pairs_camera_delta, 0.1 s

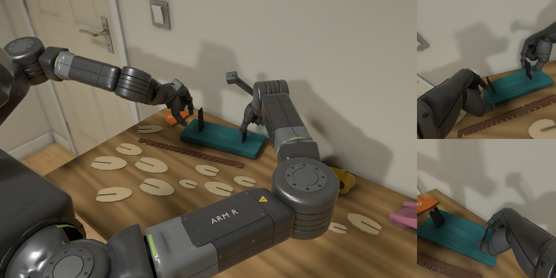R 106 -39 944, -34 64 69, 43 -54 72, 20, tips 15 23 124, 15 71 126, 7 43 74, -10 40 66, -22 39 59. L -60 -63 927, 33 70 64, -33 72 -61, 19, tips 15 -23 124, 15 -71 125, 7 -44 74, -10 -40 66, -21 -39 59. Base. Camera 604, -4 -81 -59

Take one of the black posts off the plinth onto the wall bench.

R: position x=+0 y=+0 z=+0 grip=-1 thumb thumb_x=+0 thumb_y=+1 thumb_z=-1 index index_x=+0 index_y=+0 index_z=+0 middle middle_x=+0 middle_y=+0 middle_z=+0 ring ring_x=+0 ring_y=+0 ring_z=+0 little little_x=+0 little_y=+0 little_z=+0 | L: position x=+12 y=-41 z=+17 rotation rx=-7.8 ry=+4.9 rz=-0.3 thumb thumb_x=+0 thumb_y=+0 thumb_z=+0 index index_x=-1 index_y=+1 index_z=+0 middle middle_x=+0 middle_y=+0 middle_z=+0 ring ring_x=+0 ring_y=+0 ring_z=+0 little little_x=+0 little_y=+0 little_z=+0 | base forward=+0 left=+0 turn_left=+0.0
